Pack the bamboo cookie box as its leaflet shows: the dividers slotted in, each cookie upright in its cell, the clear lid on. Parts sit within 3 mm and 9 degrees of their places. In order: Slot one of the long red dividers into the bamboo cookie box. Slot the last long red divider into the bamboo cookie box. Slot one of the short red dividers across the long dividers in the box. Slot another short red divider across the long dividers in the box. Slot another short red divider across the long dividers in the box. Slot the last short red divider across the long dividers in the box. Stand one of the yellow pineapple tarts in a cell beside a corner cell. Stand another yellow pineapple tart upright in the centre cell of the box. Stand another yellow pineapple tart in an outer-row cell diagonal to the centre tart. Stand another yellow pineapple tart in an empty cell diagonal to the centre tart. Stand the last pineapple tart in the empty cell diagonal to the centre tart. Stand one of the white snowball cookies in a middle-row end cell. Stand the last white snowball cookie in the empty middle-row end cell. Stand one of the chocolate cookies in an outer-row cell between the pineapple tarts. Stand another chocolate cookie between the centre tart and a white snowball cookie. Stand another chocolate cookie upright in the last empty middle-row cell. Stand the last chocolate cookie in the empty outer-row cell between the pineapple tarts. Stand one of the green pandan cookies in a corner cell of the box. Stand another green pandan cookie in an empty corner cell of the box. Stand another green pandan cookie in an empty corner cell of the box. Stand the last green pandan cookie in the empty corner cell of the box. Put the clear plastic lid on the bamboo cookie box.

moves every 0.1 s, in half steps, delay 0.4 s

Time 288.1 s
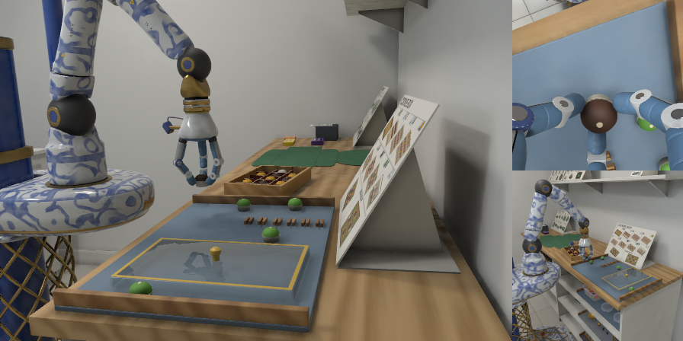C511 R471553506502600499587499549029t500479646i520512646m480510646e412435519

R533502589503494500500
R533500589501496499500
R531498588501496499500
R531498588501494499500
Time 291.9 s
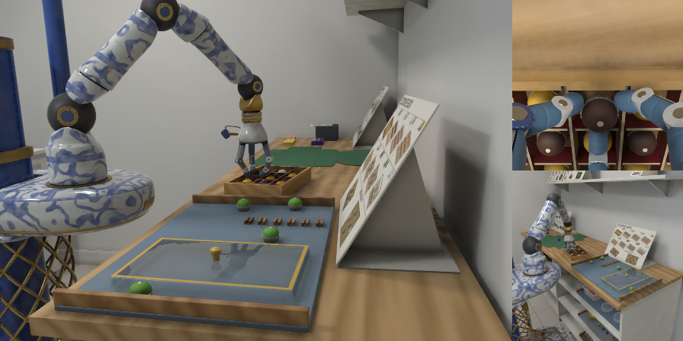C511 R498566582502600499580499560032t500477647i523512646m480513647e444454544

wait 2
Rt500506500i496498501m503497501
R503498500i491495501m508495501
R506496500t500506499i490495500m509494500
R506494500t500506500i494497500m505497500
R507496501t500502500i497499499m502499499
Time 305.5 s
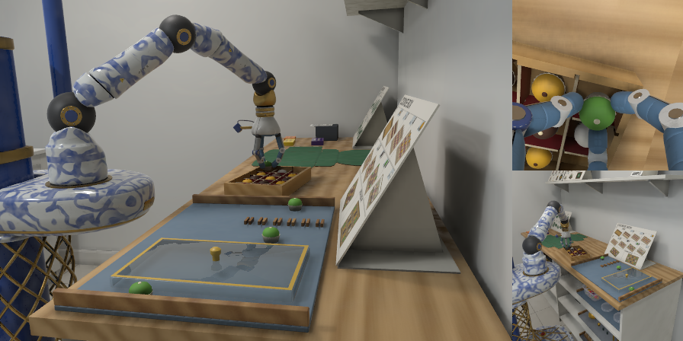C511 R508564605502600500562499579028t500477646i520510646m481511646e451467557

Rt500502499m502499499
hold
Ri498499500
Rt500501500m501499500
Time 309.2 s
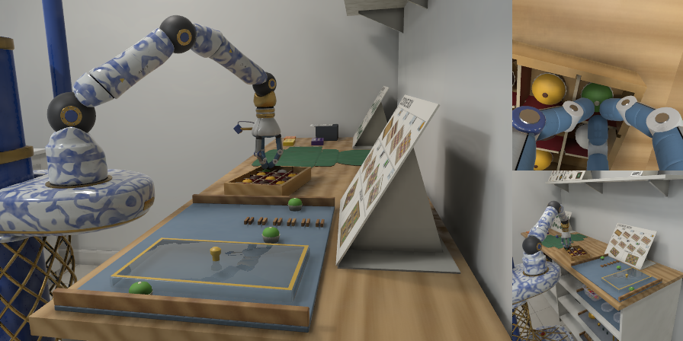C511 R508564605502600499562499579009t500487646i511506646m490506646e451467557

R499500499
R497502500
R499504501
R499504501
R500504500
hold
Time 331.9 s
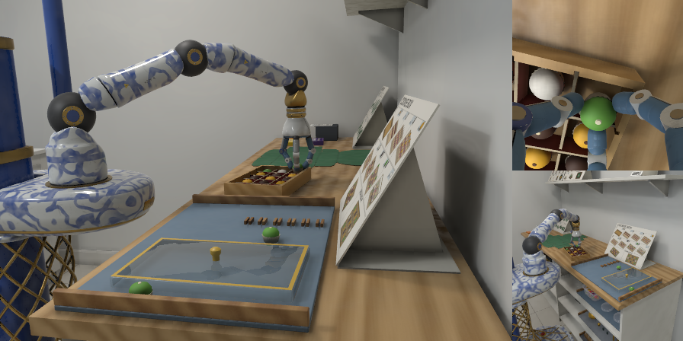C511 R533564593501600498579498438030t500477646i520512646m480511646e458482562

Rt500501500i499500500m501500500
hold
Rt500499500i500500499m499500500
Ri501500500m499500500
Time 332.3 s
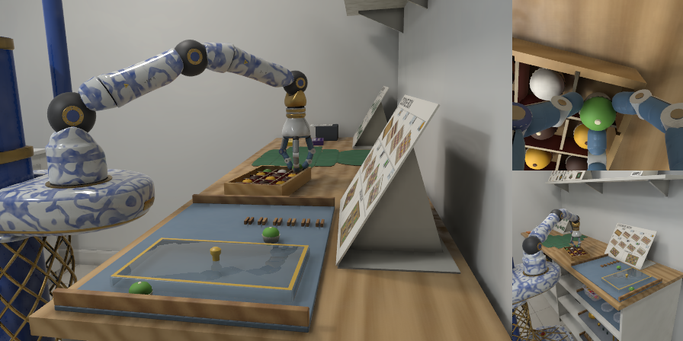C511 R532564593501600498579498438030t500477646i520512646m480511646e458482562

Rt500499500
hold
Rt500499500m499501500
Rt500503500i498499500m503499500
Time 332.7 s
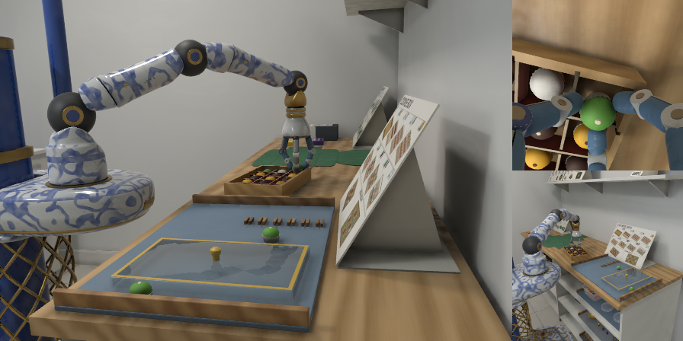C511 R532564593501600498579498438032t500476647i521512646m479511647e458482562

Rt500509500i493496500m508496500
Rt500507500i494497500m506497500
Rt500504499i494497498m506497498
R501498499t500502500i498499500m502499500
Rt500504500i496498500m504498500
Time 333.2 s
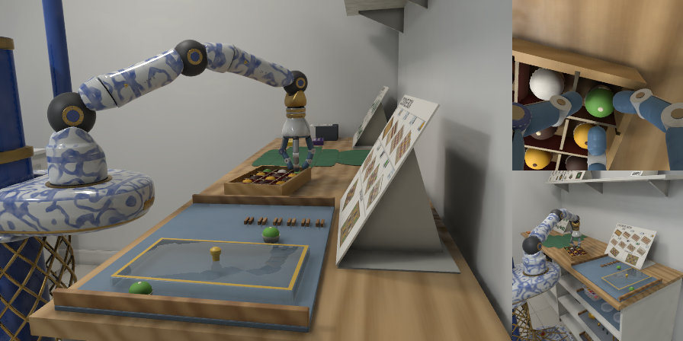C511 R532564593501600498579498438027t500479647i519511647m481510647e458482562

R500500500
Rt500501500i499499500m501500500
Rt500504499i496497498m505497498
Rt500501500i499499500m501500500
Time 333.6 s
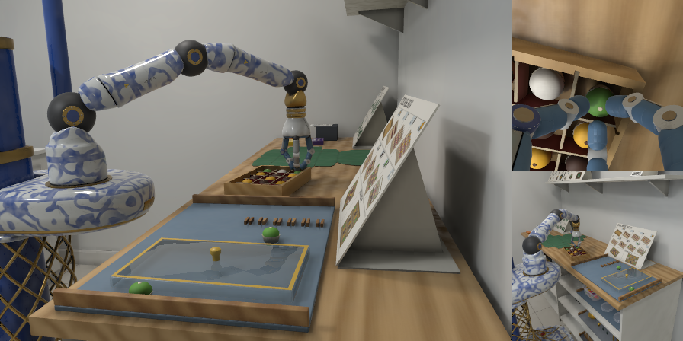C511 R533564593501600498579498438016t500484647i514508646m486508647e458482562

Rt500502499i497498499m503498499
R501498499t500505498i494497497m506496497
Rt500499501i500500501m499500501
R501500496t500498501
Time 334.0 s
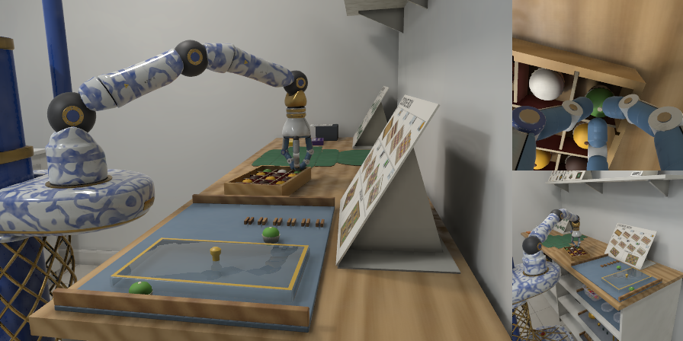C511 R533564593501600498579498438008t500488646i511506646m490506646e458482562

R501502496i503502502
R501500496
Rm499501500
hold
hold
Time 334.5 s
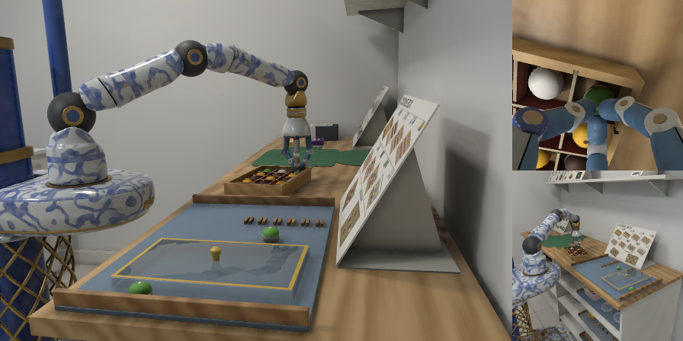C511 R533564593501600498579498438007t500488646i510506646m490505646e459482562

R500500500
R501504501
hold
R500504500
R500502500
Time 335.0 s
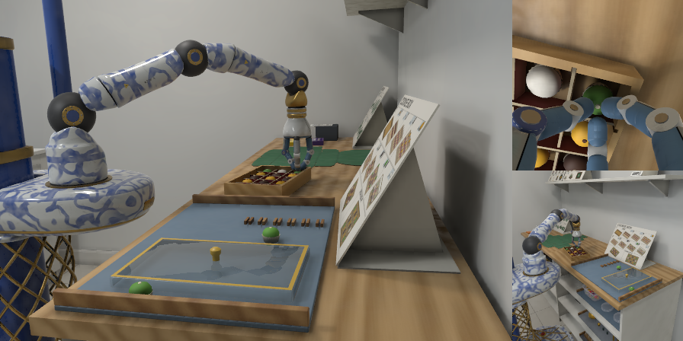C511 R533564592501600498579498438009t500487646i511506646m489506647e459482562

R500504500
hold
hold
R500500500
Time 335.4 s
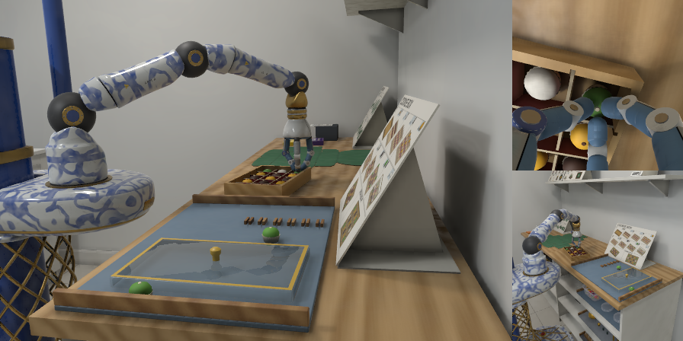C511 R533565593501600498579498438009t500487646i511506646m489506647e459483562

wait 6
R500500503
R499500504
R497500506
R500500506
R500500506
R500500506
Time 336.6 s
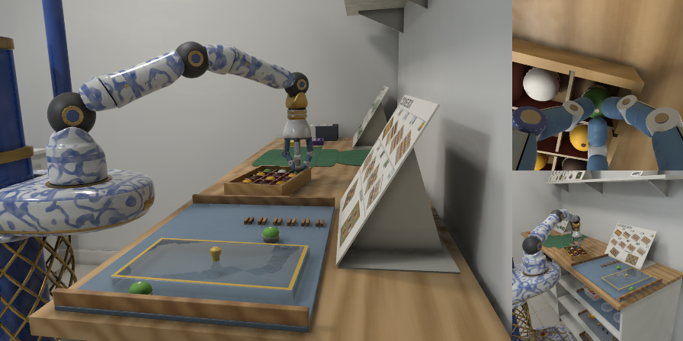C511 R533566593501600498579498438009t500487646i511506646m489506646e459483562

Rm501500500
hold
hold
R500496500
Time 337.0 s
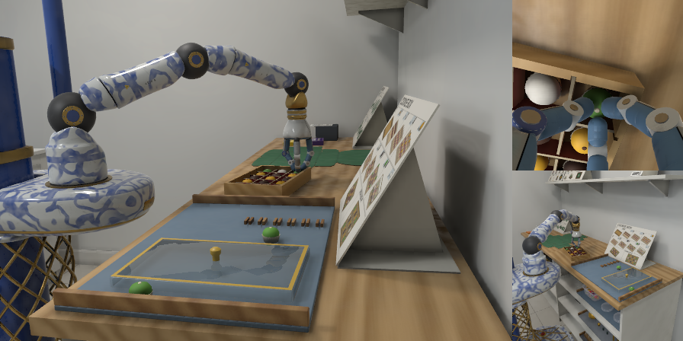C511 R533566594501600498579498438009t500487646i511506646m489506647e459484563

R500492500
R500484500
R499478499m499500500
R500478500
R500478500
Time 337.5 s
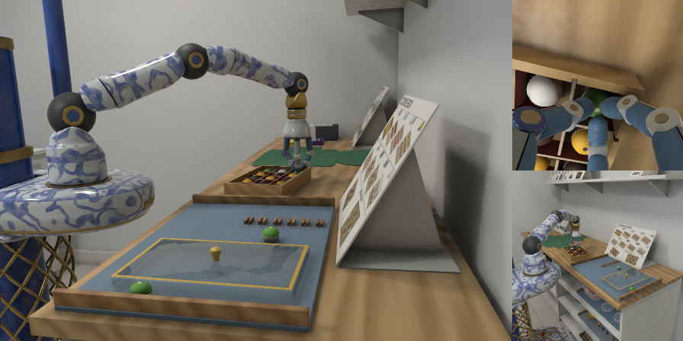C511 R533565594501600498579498438009t500487646i511506646m490506646e459484563

R500484500
R500488500
hold
hold
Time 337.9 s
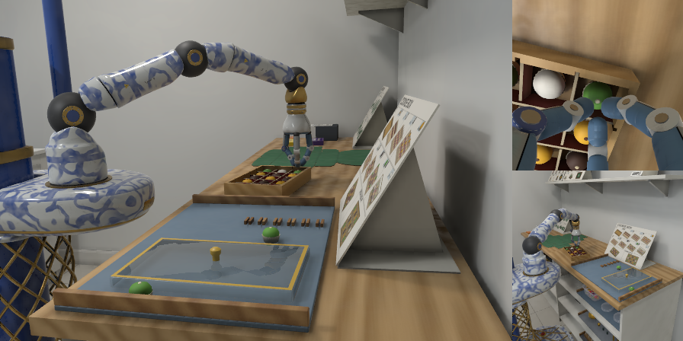C511 R533561594501600498579498438009t500487646i511506646m489506647e458482562

hold
R498494493t500494500i505503500m495503500
R496488483t500488500i510506500m490506500
R494478471t500484500i514508500m486508500
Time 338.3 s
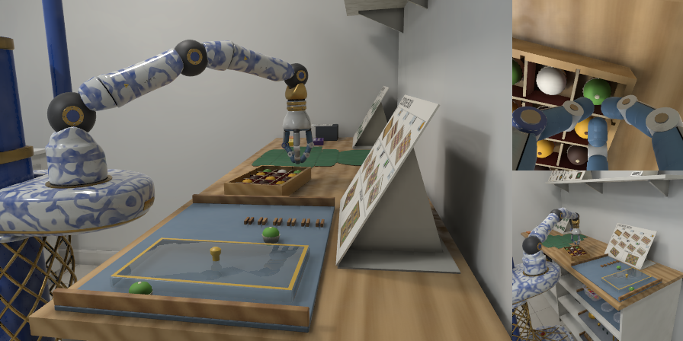C511 R533559594501600498579498438009t500487646i511506646m489506647e458482562

R492474461
R490470442500498500500t500494500
R486472428499494501500
R484480416499492501500
R484492410499492501500
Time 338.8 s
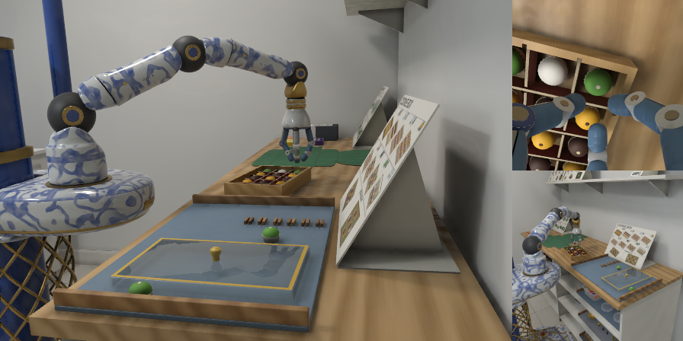C511 R532556590501600498579498439034t500474647i521512646m479512646e456476559

R484496407500490500500
R484496407500490500500
R482496406499490501500
R482496406499490501500
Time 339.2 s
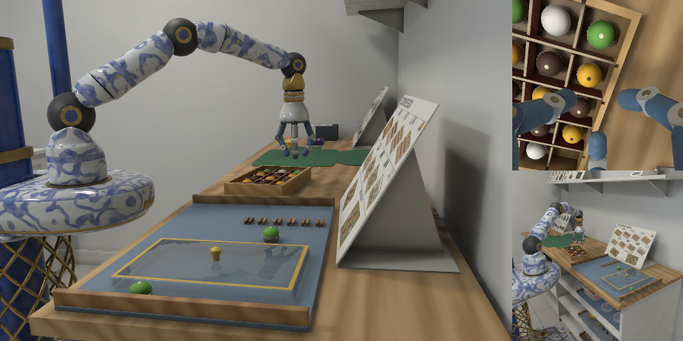C511 R529552575501600498581498442043t500471647i525515646m474515647e453465551

R483498409499488501500
R483500409500488500500
R483502412500490500500
R484500410499490501500
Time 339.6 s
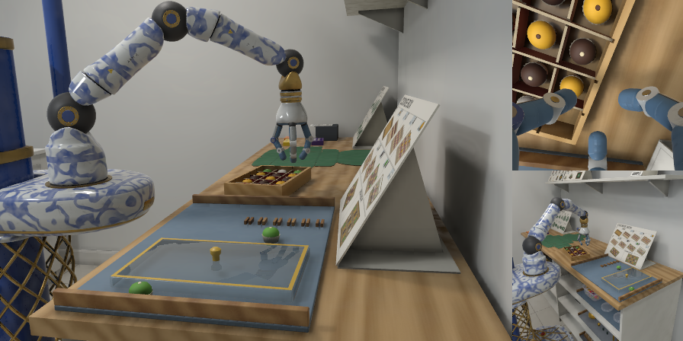C511 R526551555501600498585498448043t500471647i525515646m474515647e449458541

R483500412499488501500
R483500409500488500500
R482496406500490500500
R482498403499490501500
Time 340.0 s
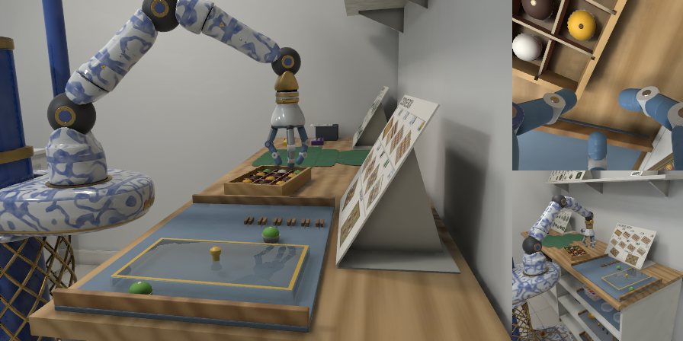C511 R522551537502600498589498455043t500471647i525515646m474515647e446454532

R484500405499490501500
R484504407500490500500
R484504410500488500500
R483502409499488501500
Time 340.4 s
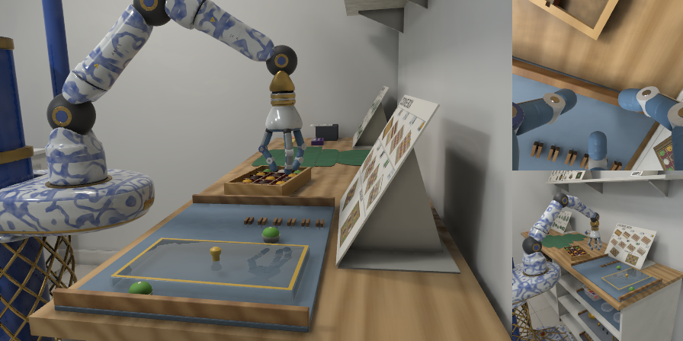C511 R518551517502600498593498463043t500471647i525515646m474515647e444452523

R483502409499490501500
R483502409500490500500
R482500406500490500500
R482500406500488500500
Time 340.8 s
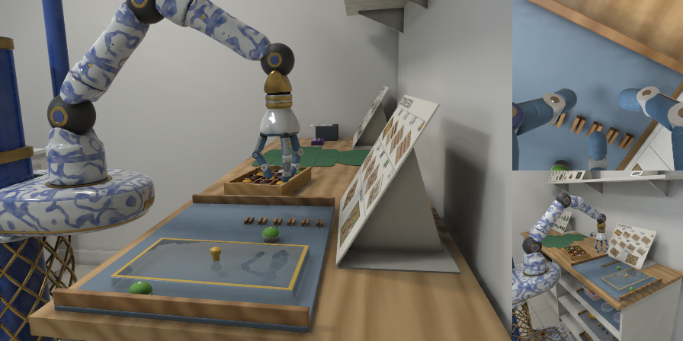C511 R515552498502600499596498471043t500471647i525515646m474515647e443453515

R484500407499488499500
R484506410499490499500
R487518419500492500500
R491530432499494501500
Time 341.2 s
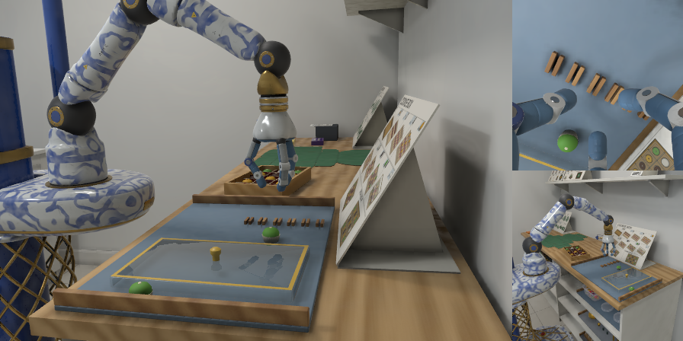C511 R511552478501600499598499478043t500471647i525515646m474515647e442455505

R493540454
R494542473499498499500
R496534486
R498522493
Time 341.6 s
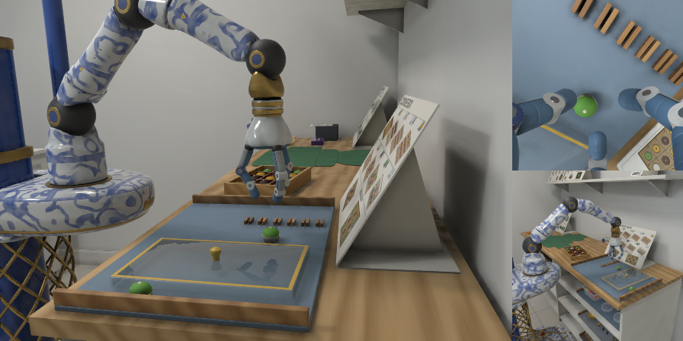C511 R508554460501600499599499485043t500471647i525515646m474515647e443460496

hold
R500502500
hold
hold
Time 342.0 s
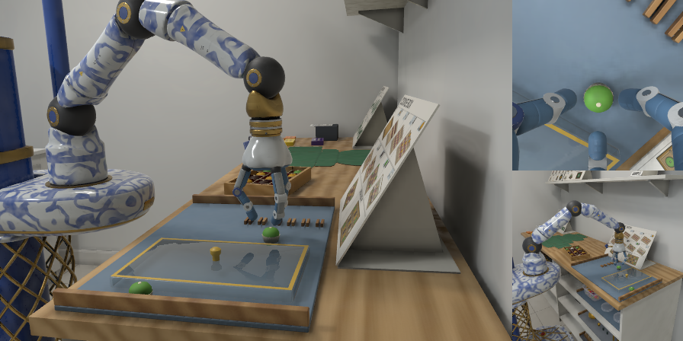C511 R507562455501600499599498487043t500471647i525515646m474515647e444464493

R500502500
R501504499
R503508497
R503512500
R500516500
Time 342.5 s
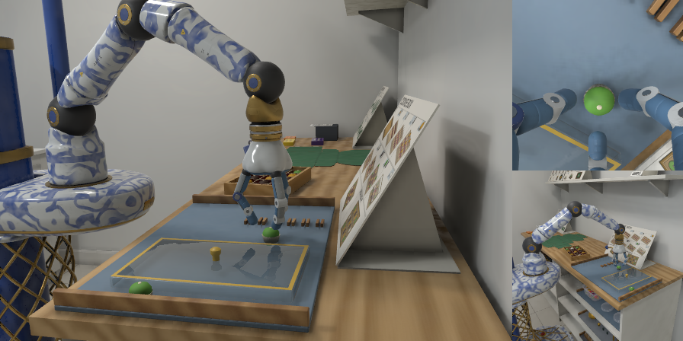C511 R507563455502600498599498487043t500471647i525515646m474515647e444464493

R500518500
R500516500
R500512500
R500508500
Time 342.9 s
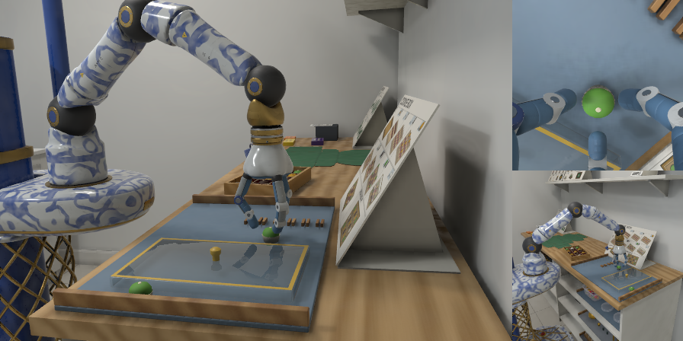C511 R507566455502600498599498487043t500471647i525515646m474515647e445465493

R500506500
hold
hold
hold
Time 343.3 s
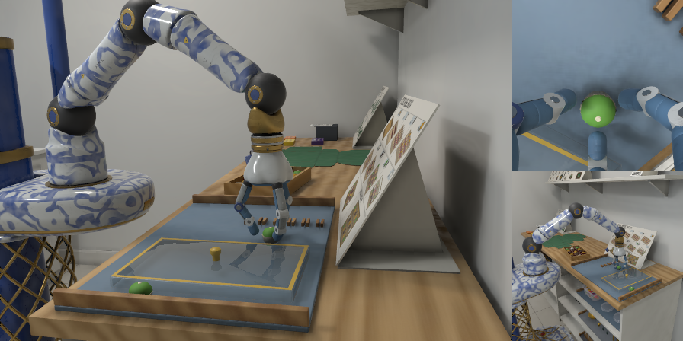C511 R507568454502600498599498487043t500471647i525515646m474515647e446467492

R500500500t500505500i496498500m504498500
R500502500
Rt500505500i496498500m504498500
Rt500505500i496498500m504497500
Rt500505500i496498500m504497500
Rt500505500i496497500m504497500
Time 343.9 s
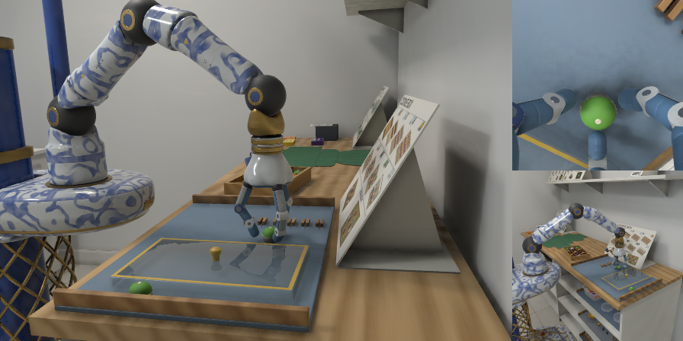C511 R508569455502600498599498487039t500473647i524514646m476514647e446467492

Rt500501499i498499499m502499499
Rt500504498i494496497m506497497
Rt500507497i491495496m509495496
Ri492495496
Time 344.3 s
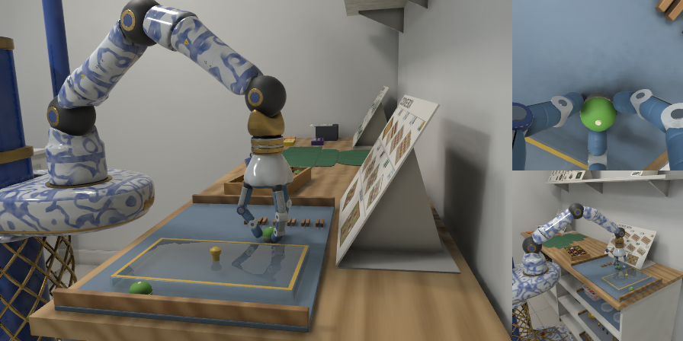C511 R508569455502600498599498487030t500478647i520512647m480512647e446467492

Rm508496497
hold
hold
R500494500
R500486500
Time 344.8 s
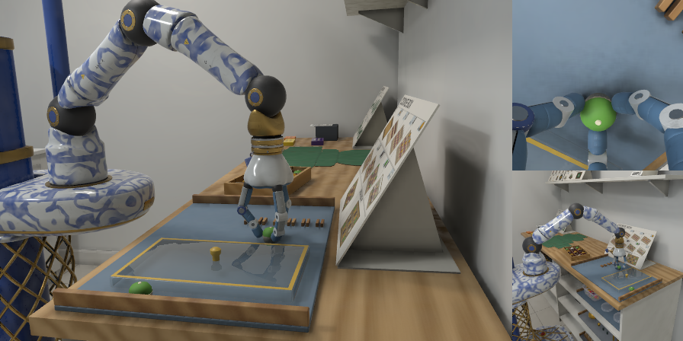C511 R508569455502600498599498487028t500479647i520511646m481511646e446467492

R500474500
R500464503
R499456513
R501452525
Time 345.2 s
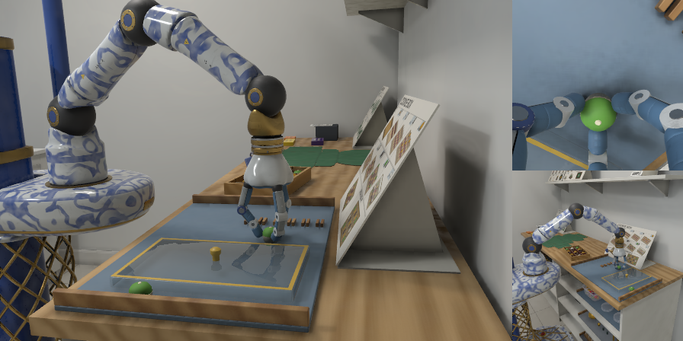C511 R508568455502600498599498487028t500479646i520511646m481511646e446466492

R501450544
R500454559
R503470578
R504484588
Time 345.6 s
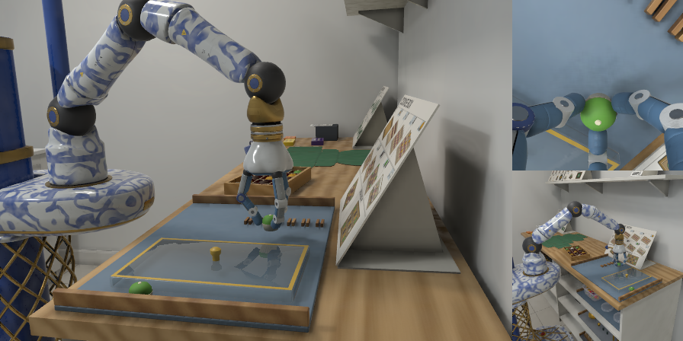C511 R508561456502600498599498487028t500479646i520511646m481511646e443462495

R506494595
R505496596
R505498596m507495497
R505500593
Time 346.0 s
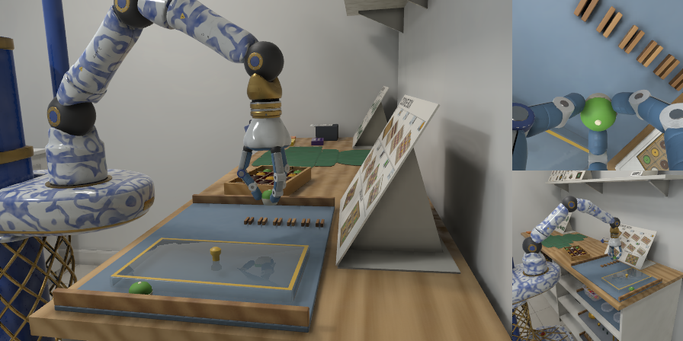C511 R508553470502600498599498487028t500479646i520511646m481511646e440455504

R505502593
R505500593
R506500595
R506502595
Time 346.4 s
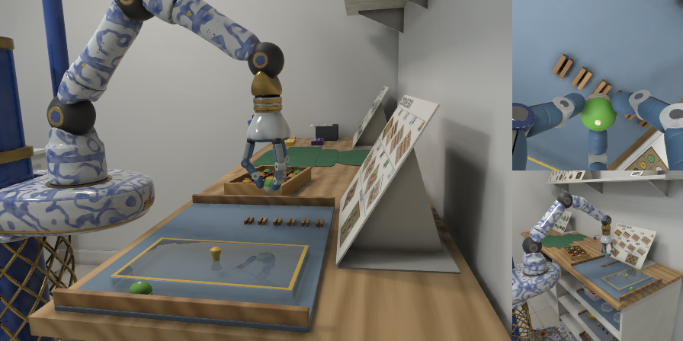C511 R509552490502600498599498487028t500479647i519511646m480511646e439451513

R506504595
R505504593
R503500592
R505498590
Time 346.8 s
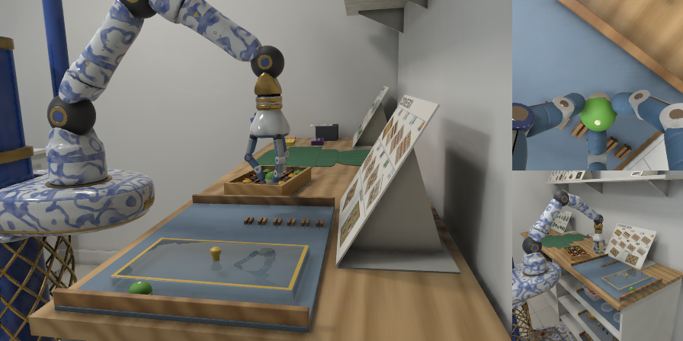C511 R511553510502600498599498486028t500479647i519511646m480511646e440449521

R504498585
R503504578
R502520561
R501534544
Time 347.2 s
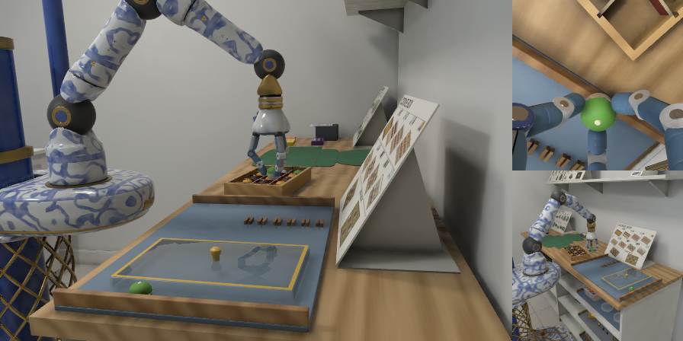C511 R512553529502600498599498486028t500479647i519511646m480511646e440449529

R500538524
R501536511
R500526506
R500516503
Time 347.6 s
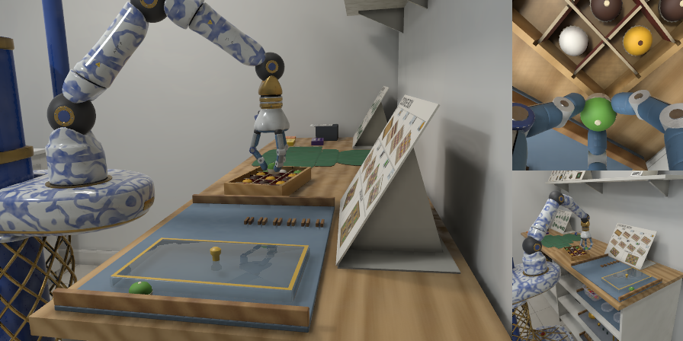C511 R512556544501600498599498486028t500479647i519511646m480511646e443451535

R499508501
hold
hold
hold
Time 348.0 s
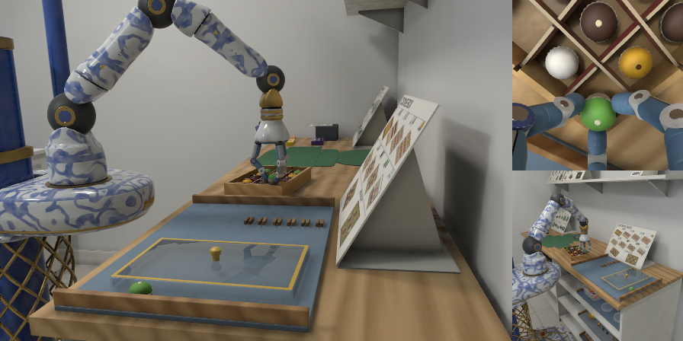C511 R513562547501600498599498486028t500479647i519511646m480511646e445454536

R500500500t500505498i495497499m506497498
R500502500t500504498i497498499m504497498
Rt500503498m503498498
R500502500t500502499i498498499m502498499
Ri498499499
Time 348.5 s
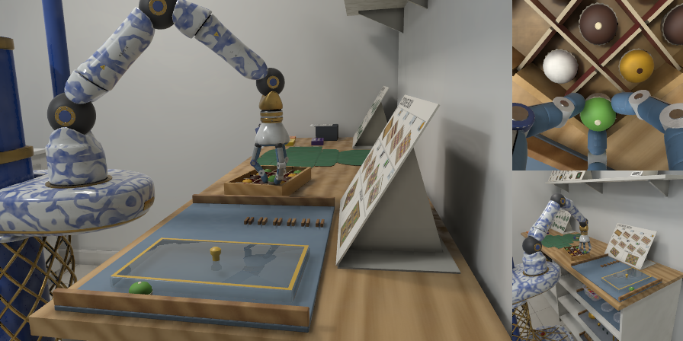C511 R512563547502600498599498487028t500479647i519511646m480511646e445454536

Rm502499499
Ri498499499
Rt500502499
Ri499499500m502499500
